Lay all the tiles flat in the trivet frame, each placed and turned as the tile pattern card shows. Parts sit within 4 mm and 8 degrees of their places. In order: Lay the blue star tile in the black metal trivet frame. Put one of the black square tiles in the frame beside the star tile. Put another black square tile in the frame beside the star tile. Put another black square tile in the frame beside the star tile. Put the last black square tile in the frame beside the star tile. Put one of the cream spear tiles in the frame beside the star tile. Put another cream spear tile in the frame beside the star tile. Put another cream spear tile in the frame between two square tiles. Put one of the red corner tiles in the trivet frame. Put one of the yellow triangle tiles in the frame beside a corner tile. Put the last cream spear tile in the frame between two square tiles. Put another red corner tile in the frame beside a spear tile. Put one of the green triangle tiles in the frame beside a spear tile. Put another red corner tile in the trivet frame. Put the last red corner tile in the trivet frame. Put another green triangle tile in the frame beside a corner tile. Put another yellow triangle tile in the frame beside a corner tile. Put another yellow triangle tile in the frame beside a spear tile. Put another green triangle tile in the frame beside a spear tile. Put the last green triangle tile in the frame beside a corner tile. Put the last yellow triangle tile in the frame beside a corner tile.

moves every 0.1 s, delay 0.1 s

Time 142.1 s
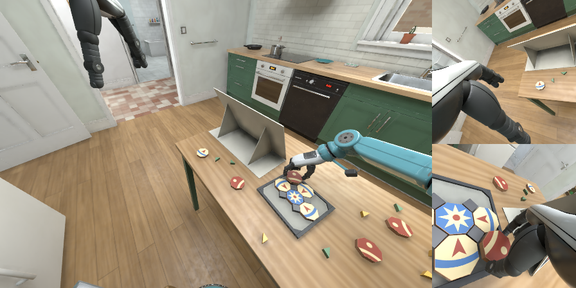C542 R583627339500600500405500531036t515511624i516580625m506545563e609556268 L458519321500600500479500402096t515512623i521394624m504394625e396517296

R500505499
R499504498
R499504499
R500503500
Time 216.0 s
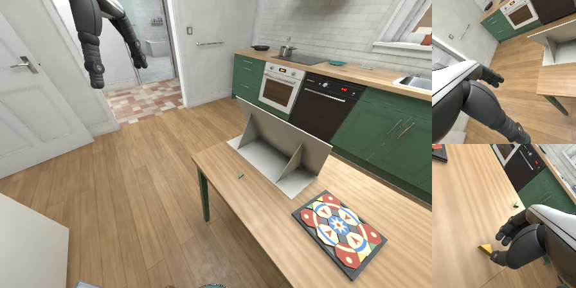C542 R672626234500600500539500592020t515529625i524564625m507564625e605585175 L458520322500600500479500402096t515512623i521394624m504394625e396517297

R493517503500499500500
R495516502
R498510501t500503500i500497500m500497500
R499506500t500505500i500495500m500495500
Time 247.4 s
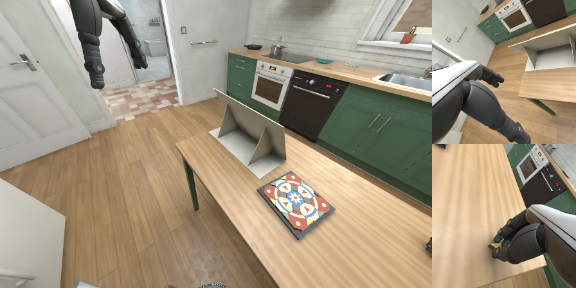C542 R663632271500600499509501600007t515536625i524557626m506557626e630547196 L458520322500600500479500402096t515512623i521394624m504394625e396517297

R500487500i499495498m500497498
R498481501500498500500
R491481506500492500500m500496498
R483484513500484500500
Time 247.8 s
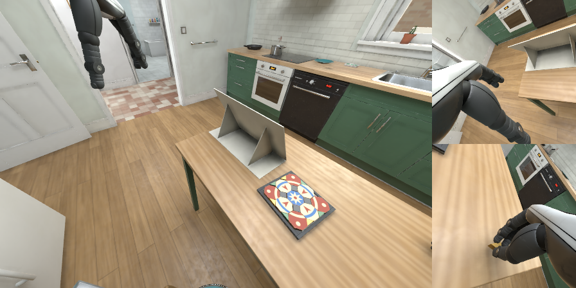C542 R662626272500600500506500600005t515537625i525557626m506557625e629546194 L458520322500600500479500402096t515512623i521394624m504394625e396517297

R472488522500474500500
R463490528500466500500
R457492532500461500500
R455494533500458501500t502510497i498494499
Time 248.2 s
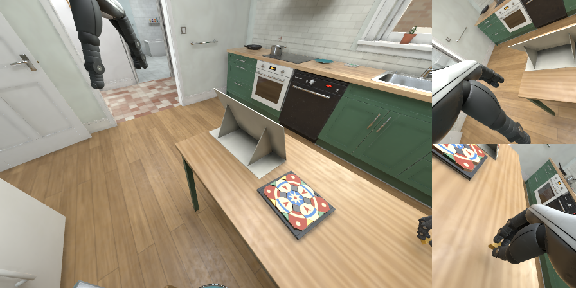C542 R650621282501600500466501594005t515537625i525557625m507557625e632545204 L458520322500600500479500402096t515512623i521394624m504394625e396517297

R454496532500457501500t502509497i498495499
R454497532500458500500t502510497i498494498
R455500532500458500500
R455502533500458500500t502512496i499493497m499495498e488500566
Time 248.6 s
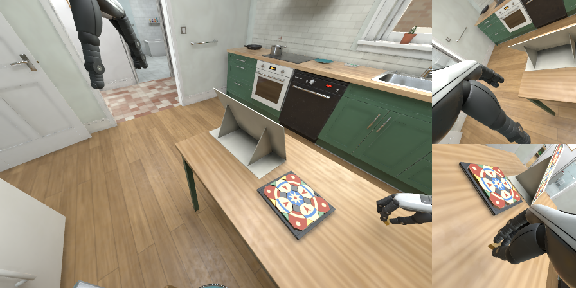C542 R630619296501600500417501556005t515537625i524557626m507557625e632544227 L458520322500600500479500402096t515512623i521394624m504394625e396517297

R455503533500458501500e481502567
R455503534500458500500e473506566
R456506532500460500500i498493498e467513562
R459508529500463500500
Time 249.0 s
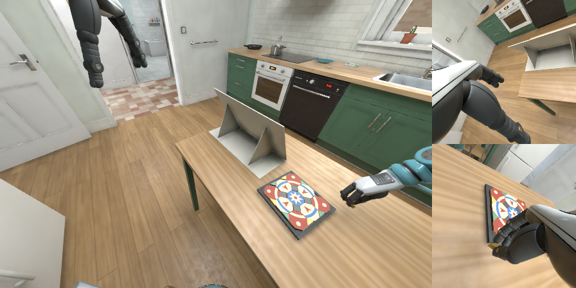C542 R611620310500600500400500497004t515537625i525557626m506556625e621547254 L458519321500600500479500402096t515512623i521394624m504394625e396517297

R468508523500470500500
R476507517500478500500
R486508509500486499500
R493507505500493499500t501508498i498494498m500497499
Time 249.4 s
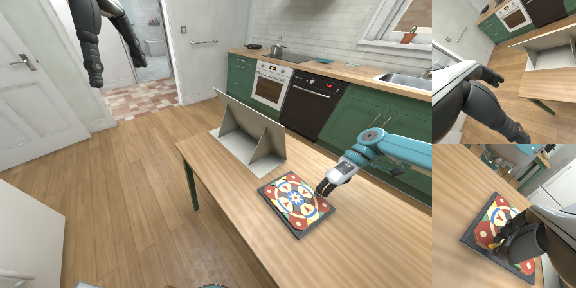C542 R599623319499600500409499458004t515537625i524557626m506556625e609552269 L458519321500600500479500402096t515512623i521394624m504394625e396517297

R498504502
hold
R500500500501500500500i499494498
hold
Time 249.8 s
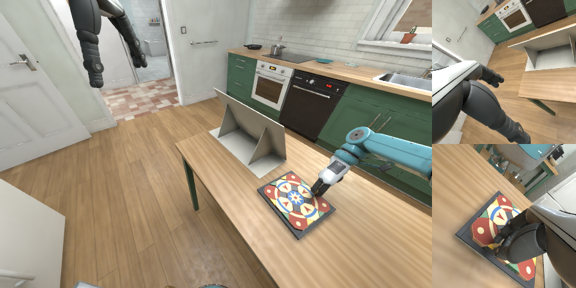C542 R598625320500600499411500455005t515537625i524557626m506556625e607553271 L458519321500600500479500402096t515512623i521394624m504394625e396517297

hold
hold
R500502500t501507498i499495498m500498499
R501504500
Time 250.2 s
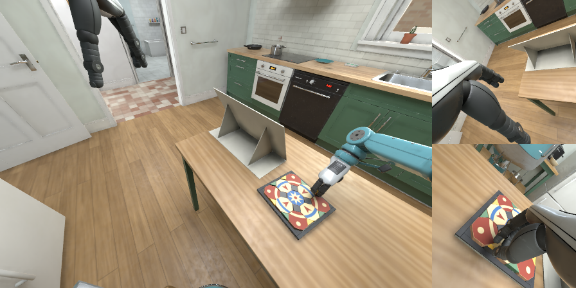C542 R598625320500600500411500455005t515537625i524557626m506557625e608553270 L458519321500600500479500402096t515512623i521394624m504394625e396517297

R501506499t501506498
R500505499i499496499m500499499
R499504499
R498502499
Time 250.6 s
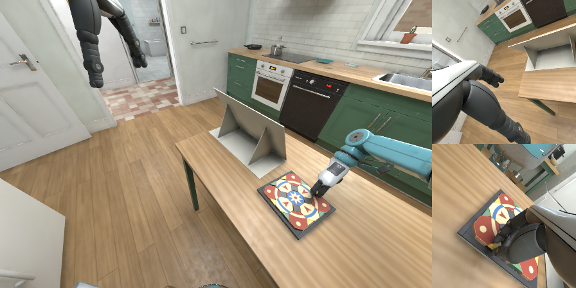C542 R598627320500600500411500455005t515537625i525557626m506557625e607554270 L458519321500600500479500402096t515512623i521394624m504394625e396517297

hold
hold
Rt501505499
Rt500502500i499498500m500499500
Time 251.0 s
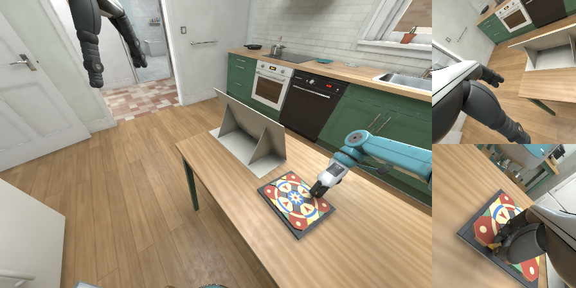C542 R598627320500600500411500455005t515537625i525557626m506557625e607554270 L458519321500600500479500402096t515512623i521394624m504394625e396517297

R500500500t500499500i500501500m500501500
hold
R500500500t500499500i500502500m500502500
Rt500498500i500503500m500503500
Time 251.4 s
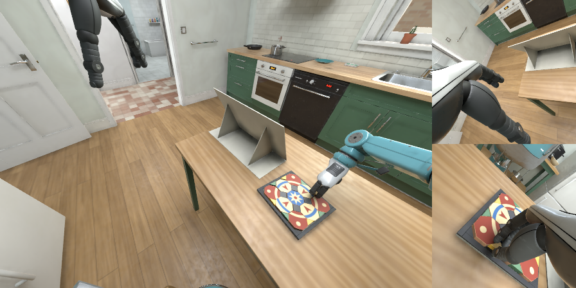C542 R598627320500600500411500455008t515535625i525558626m506558625e607554270 L458519321500600500479500402096t515512623i521394624m504394625e396517297

Rt500496500i500505500m500504500
Rt500492499i500509499m500509500
Rm500506500
Ri499504499
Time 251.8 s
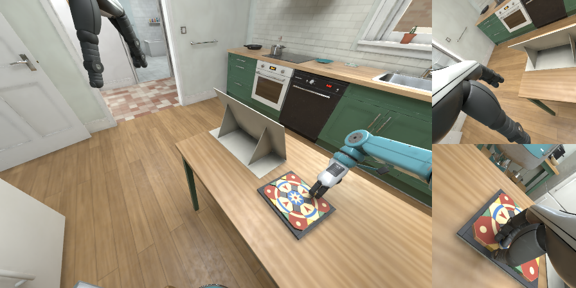C542 R598627320500600500411500455021t515529625i524565625m506565625e608554270 L458519321500600500479500402096t515512623i521394624m504394625e396517297

Ri499501500
R500498500
R500495500
R500490500
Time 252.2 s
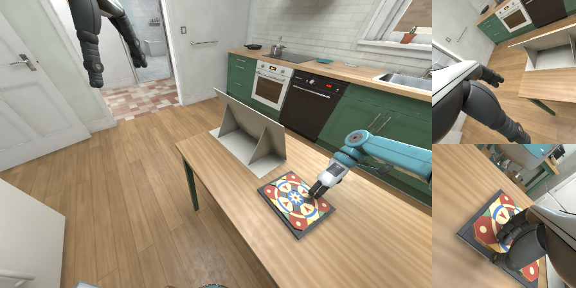C542 R598627320500600500411500455025t515527624i524567625m506566625e608553270 L458519321500600500479500402096t515512623i521394624m504394625e396517297

R500487499t500498500i500501500m501502500
R504486494t500493500i500507500m501508500
R511487485t500488500i500512500m500513500
R521486474t501484500i500516500m500516500e524483477
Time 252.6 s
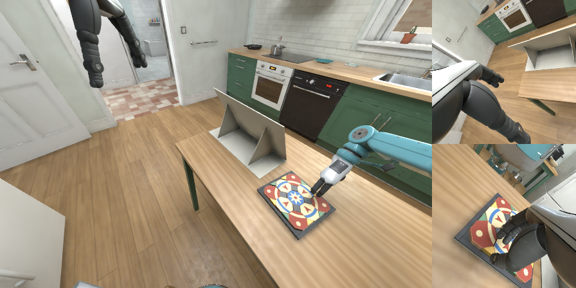C542 R599621318500600500411500454034t515523624i524571625m507572625e613549266 L458519321500600500479500402096t515512623i521394624m504394625e396517297

R529482465e529482467
R533479460e530486460
R533479458t500497500e527489458
R528482464e520491465
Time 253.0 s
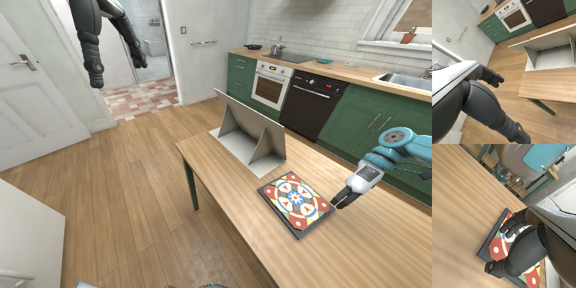C542 R611614303500600501411501455061t515509624i524585625m507585625e624543249 L458519321500600500479500402096t515512623i521394624m504394625e396517297

R521487473e512492474
R514492483e507497485
R507495490e504499492
R503499495
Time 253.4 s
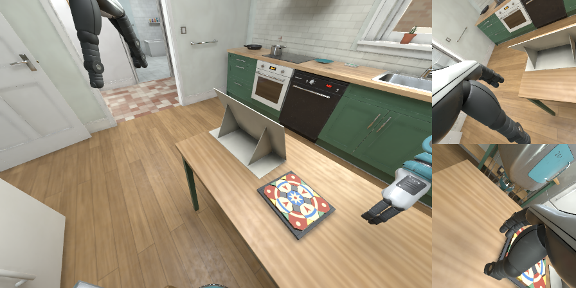C542 R619608292500600501411500455062t515508624i524585625m507585625e628541241 L458519321500600500479500402096t515512623i521394624m504394625e396517297

R501499499
hold
hold
hold
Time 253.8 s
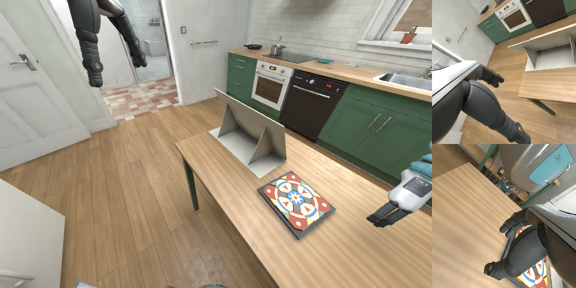C542 R619608291500600500411500455062t515508624i524585625m507585625e628540240 L458519321500600500479500402096t515512623i521394624m504394625e396517297

hold
hold
hold
hold
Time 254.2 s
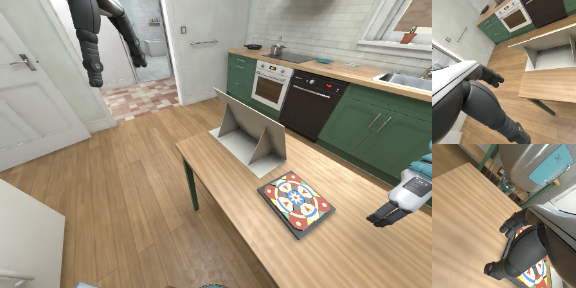C542 R619608291500600500411500455062t515508624i524585625m507585625e628540240 L458519321500600500479500402096t515512623i521394624m504394625e396517297

hold
hold
hold
hold
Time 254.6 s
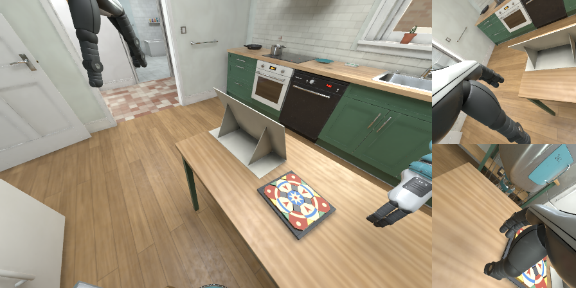C542 R619608291500600500411500455062t515508624i524585625m507585625e628540240 L458519321500600500479500402096t515512623i521394624m504394625e396517297

done
